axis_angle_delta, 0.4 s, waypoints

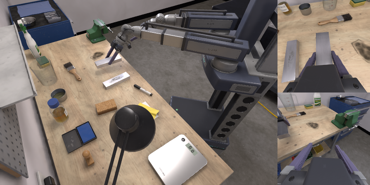R 668 -84 115, 81 11 -58, 14 -99 0, 80. L 775 182 70, 48 42 -77, 66 -75 0, 51. Camera 377 1038 762, 14 -66 -74, -98 -21 0

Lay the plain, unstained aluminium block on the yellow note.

right position: 0.0 0.0 -0.1; rotation: 0.20 -0.98 0.01 0.2
left position: -10.1 9.6 0.0; rotation: 0.01 0.00 -1.00 19.6; gripper: 4.1
